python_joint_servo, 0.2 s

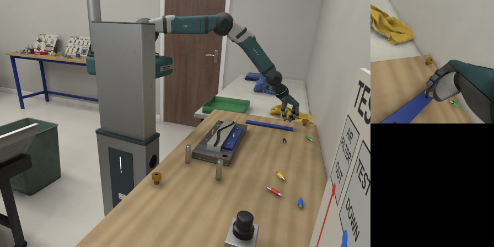R joints 62 76 60 7 0, 414 -628 54, -1 1 -100, 47 -88 -1, 7, tips 15 36 124, 21 58 125, 4 58 126. Torso joints 850. Base. Camera -943 -670 490, 85 39 -36, 43 -90 4
arm.servo_j([1.079, 1.334, 1.054, 0.118, 0.000])
arm.gripper.move(0.007)
arm.move_thumb(0.015, 0.036, 0.124)
arm.move_index(0.021, 0.058, 0.125)
arm.move_middle(0.004, 0.058, 0.126)
torso.move(0.850)
base.move(0.000, 0.000, 0.000)

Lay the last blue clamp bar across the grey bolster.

arm.servo_j([1.065, 1.412, 0.915, 0.169, 0.007])
arm.move_index(0.021, 0.057, 0.125)
